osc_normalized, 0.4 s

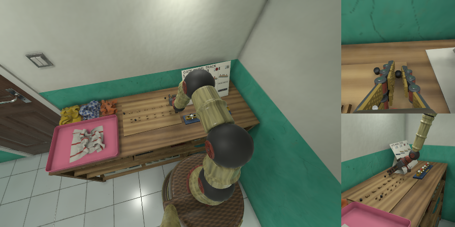R 731 -10 43, 79 -1 -62, -1 -100 0, 14. Base. Camera 46 175 933, 50 -13 -85, -25 -97 0

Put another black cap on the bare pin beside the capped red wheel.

[-0.071, -0.011, 0.233, 0.003, 0.121, -0.007, 0.85, 0.000, 0.000, 0.000]
